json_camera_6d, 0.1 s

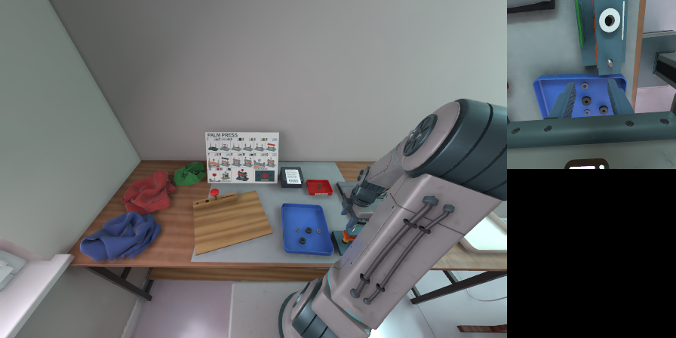R 373 198 673, 0 74 67, -1 67 -74, 46. Base. Head 0 42. Camera 1553, 0 -74 -67
{"arm": {"position": [0.373, 0.198, 0.673], "rotation": [1.000, 0.009, -0.012, -0.015, 0.669, -0.743], "gripper": 0.046}, "base": [0.000, 0.000, 0.000], "head": [0.002, 0.734]}

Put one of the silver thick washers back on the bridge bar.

{"arm": {"position": [0.332, 0.190, 0.685], "rotation": [1.000, 0.011, -0.010, -0.014, 0.669, -0.743], "gripper": 0.046}, "base": [0.000, 0.000, 0.000], "head": [0.003, 0.734]}
